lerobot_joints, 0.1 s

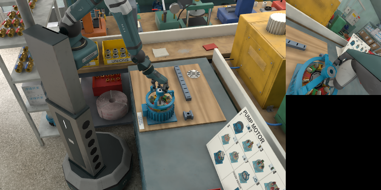R joints 78 40 124 -21 1, 180 -483 192, 1 -1 -100, 20 -98 1, 24, tips 16 18 124, 16 71 125, 6 44 63. Torso joints 859. Base. Camera -682 -1039 1113, 58 45 -68, 59 -81 -4
{"j1.pos": 77.9, "j2.pos": 39.8, "j3.pos": 123.7, "j4.pos": -21.0, "j5.pos": 0.9, "grip.pos": 25, "thumb_x.pos": 15.5, "thumb_y.pos": 18.2, "thumb_z.pos": 124.1, "index_x.pos": 16.2, "index_y.pos": 71.0, "index_z.pos": 125.1, "middle_x.pos": 6.2, "middle_y.pos": 44.2, "middle_z.pos": 63.3, "t1.pos": 858.8, "forward.pos": 0.0, "left.pos": 0.0, "turn_left.pos": 0.0}

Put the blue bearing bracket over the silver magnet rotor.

{"j1.pos": 77.8, "j2.pos": 40.3, "j3.pos": 123.7, "j4.pos": -21.5, "j5.pos": 0.9, "grip.pos": 9, "thumb_x.pos": 20.4, "thumb_y.pos": 62.6, "thumb_z.pos": 106.9, "index_x.pos": 22.4, "index_y.pos": 27.8, "index_z.pos": 104.5, "middle_x.pos": 6.2, "middle_y.pos": 44.2, "middle_z.pos": 63.2, "t1.pos": 858.9, "forward.pos": 0.0, "left.pos": 0.0, "turn_left.pos": 0.0}
